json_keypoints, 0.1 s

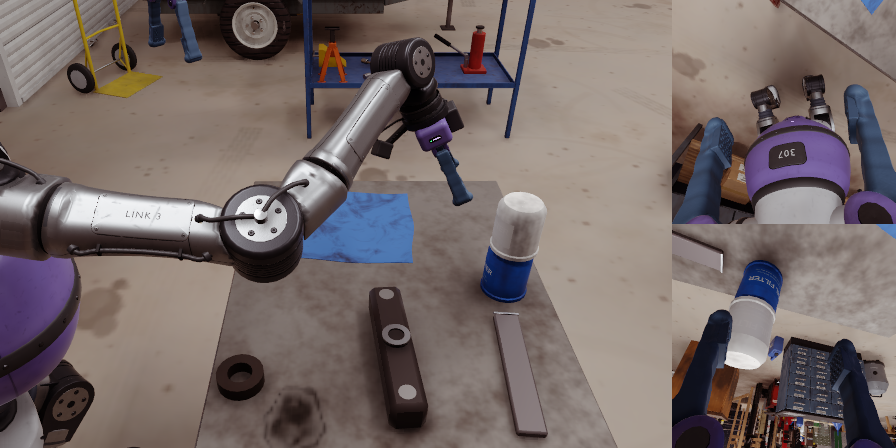R 636 -529 197, 33 -31 -89, 69 73 0, 88. L 441 -65 347, 0 0 -100, 0 -100 0, 100. Camera -49 -945 658, 58 58 -58, 71 -71 0
{"right": {"points": [595.9, -491.6, 303.4, 598.7, -568.4, 196.6, 673.0, -490.0, 196.8]}, "left": {"points": [440.8, -64.7, 466.8, 440.7, -124.6, 346.8, 440.6, -4.6, 346.9]}}

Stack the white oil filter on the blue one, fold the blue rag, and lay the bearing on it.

{"right": {"points": [587.6, -444.9, 282.9, 587.2, -517.0, 173.8, 660.1, -442.8, 174.0]}, "left": {"points": [440.5, -64.4, 466.9, 440.5, -124.3, 346.9, 440.4, -4.3, 347.0]}}
